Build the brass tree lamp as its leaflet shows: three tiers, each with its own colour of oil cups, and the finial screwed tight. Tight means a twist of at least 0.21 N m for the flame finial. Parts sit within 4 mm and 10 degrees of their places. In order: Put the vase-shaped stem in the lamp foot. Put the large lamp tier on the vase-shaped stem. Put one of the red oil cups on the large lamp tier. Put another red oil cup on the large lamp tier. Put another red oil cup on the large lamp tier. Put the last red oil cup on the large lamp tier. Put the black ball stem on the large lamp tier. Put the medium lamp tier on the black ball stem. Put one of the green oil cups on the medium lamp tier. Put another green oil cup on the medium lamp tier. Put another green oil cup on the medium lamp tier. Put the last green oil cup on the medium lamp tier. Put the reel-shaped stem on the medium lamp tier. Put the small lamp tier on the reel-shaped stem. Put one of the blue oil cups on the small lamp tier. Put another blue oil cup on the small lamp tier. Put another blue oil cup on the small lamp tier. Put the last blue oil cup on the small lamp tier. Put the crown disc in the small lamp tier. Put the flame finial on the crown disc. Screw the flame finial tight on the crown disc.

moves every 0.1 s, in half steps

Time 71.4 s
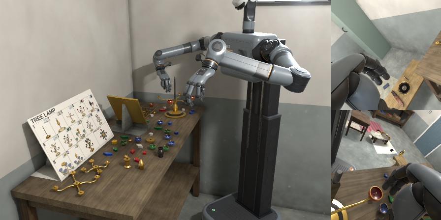C520 R496643771503600500530499405058t517509623i527584624m506584624r487540566e568571798 L526593545497600501569501572058t517490623i527416624m506416624r487460566e631577559

R478508547500536500500
R478510547500536500500
R478512547502536501500
R478514547502536501500e504500500
R479516545502538501500
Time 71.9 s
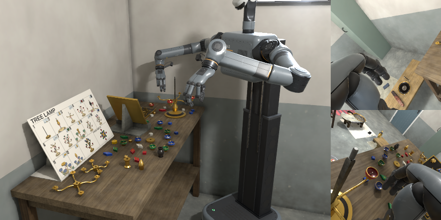C520 R490646784503600499496499400058t517509623i527584624m506584624r487540566e570573798 L526593545497600501569501572058t517490623i527416624m506416624r487460566e631577559

R479516545502538501500
R479516545501536503500
R480518544501536503500
R482520545502536501500
R482520545502536501500
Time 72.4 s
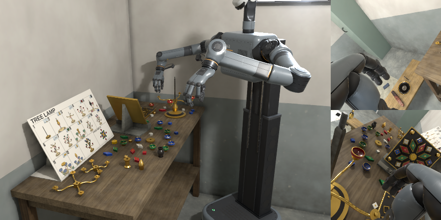C520 R485651796502600499462500408058t517509623i527584624m506584624r487540566e570577798 L526593545497600501569501572058t517490623i527416624m506416624r487460566e631577559

R480520544502536501500
R480520544502536501500e496504498
R480520544502538501500
R481522542502538501500
R481524542501536503500
